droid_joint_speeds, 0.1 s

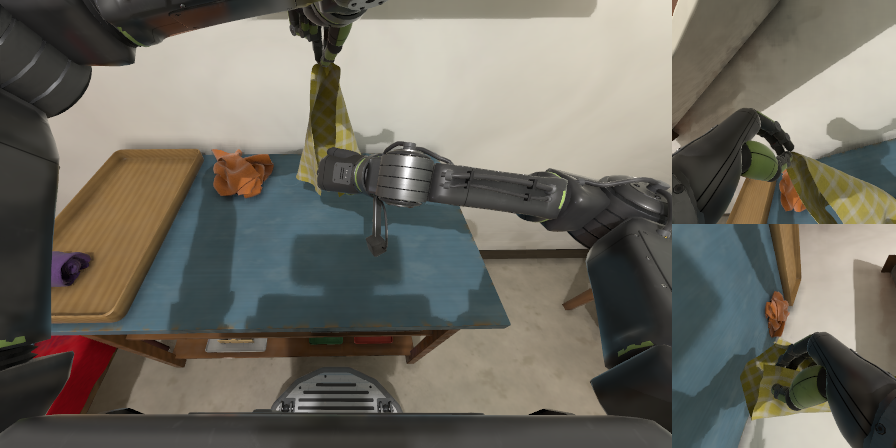R joints 79 33 -81 122 35 -65 1, 501 -15 930, 73 -16 -67, 21 98 0, 15, tips 15 32 125, 24 62 126, 6 62 126, -10 40 66, -21 39 60. L joints 117 11 -88 90 54 -101 88, 557 17 1142, 40 13 -91, -86 -28 -42, 0, tips 14 -45 121, 23 -57 124, 6 -54 123, -10 -43 56, -22 -42 51. Torso joints 328. Base. Head 0 51. Camera 98 -1 1290, 62 0 -78, 0 -100 0

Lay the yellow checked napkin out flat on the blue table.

[-0.07, 0.00, -0.03, 0.05, -0.11, -0.02, 0.05, 0.85, 0.000, 0.000, 0.000, 0.000, 0.000, 0.000, 0.000, 0.000, 0.000, 0.000, 0.000, 0.000, 0.000, 0.000, 0.000, 0.00, 0.00, 0.00, 0.00, 0.00, 0.00, 0.00, 1.00, 0.000, 0.000, 0.000, 0.000, 0.000, 0.000, 0.000, 0.000, 0.000, 0.000, 0.000, 0.000, 0.000, 0.000, 0.000, 0.000, 0.000, 0.000, 0.00, 0.00, 0.00]
